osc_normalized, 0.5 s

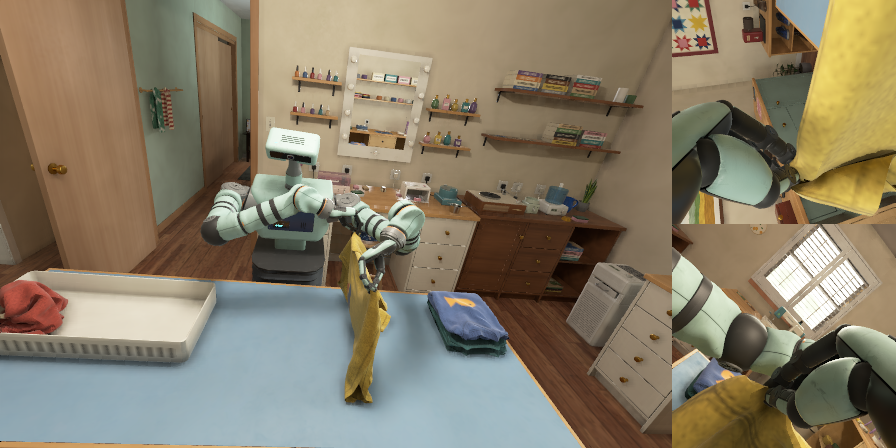R 405 217 1106, 0 50 -87, 0 87 50, 0, tips 15 42 102, 19 49 107, 4 42 105. L 704 219 1108, 71 6 -70, -12 99 -4, 0, tips 12 -42 101, 19 -46 106, 2 -42 103. Base. Camera 1266 41 1514, -91 12 -41, 8 99 11

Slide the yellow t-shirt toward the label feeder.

[-0.006, -0.210, -0.208, -0.021, 0.002, -0.001, 1.00, 0.000, 0.000, 0.000, 0.000, 0.000, 0.000, 0.000, 0.000, 0.000, 0.000, -0.211, -0.210, 0.097, 0.057, -0.006, 1.00, 0.000, 0.000, 0.000, 0.000, 0.000, 0.000, 0.000, 0.000, 0.000, 0.000, 0.000, 0.000]
